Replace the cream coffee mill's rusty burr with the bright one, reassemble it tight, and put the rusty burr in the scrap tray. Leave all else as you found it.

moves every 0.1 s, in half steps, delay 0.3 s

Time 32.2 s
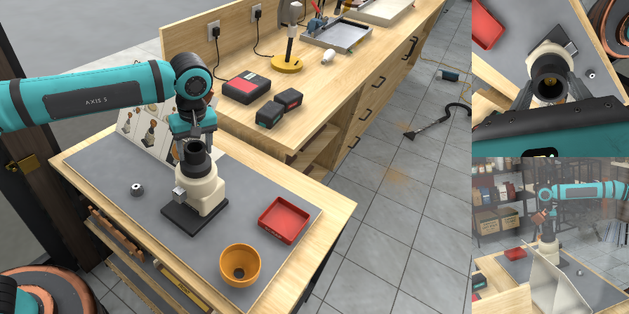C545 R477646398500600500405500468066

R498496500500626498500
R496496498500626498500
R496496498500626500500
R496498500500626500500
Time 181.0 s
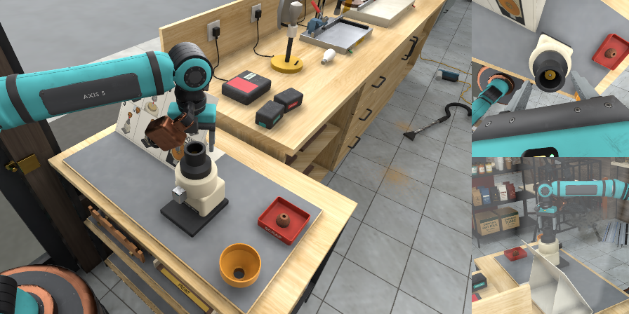C545 R477639397500600500600500499089

R552550399
R552560397
R552568399
R552572399
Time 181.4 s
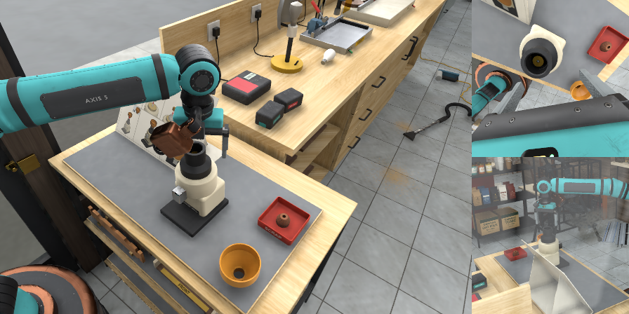C545 R483639387500600500600500499110

R552574401
R552576401
R549576403
R549578405
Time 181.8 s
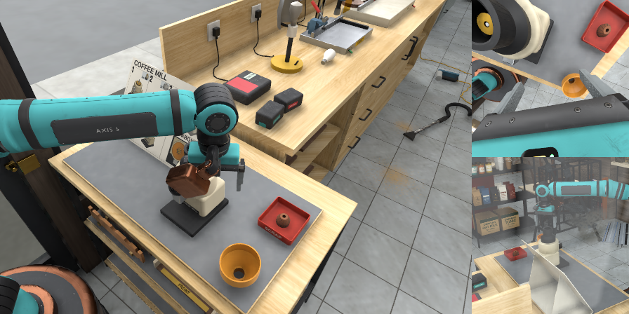C545 R493651369500600501600500499110

R544574412
R539570422
R529556441
R519538460
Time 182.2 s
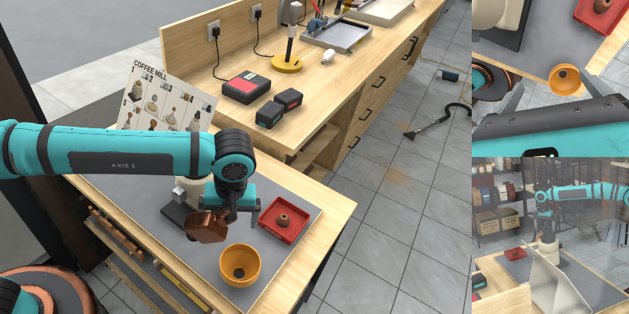C545 R502665352500600501600500499110

R508520479
R503510490
R500504496
hold
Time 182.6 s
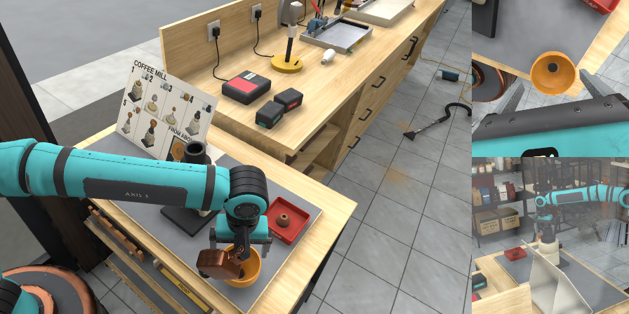C545 R508676341500600501600500499110

hold
hold
R498510498
R498524498
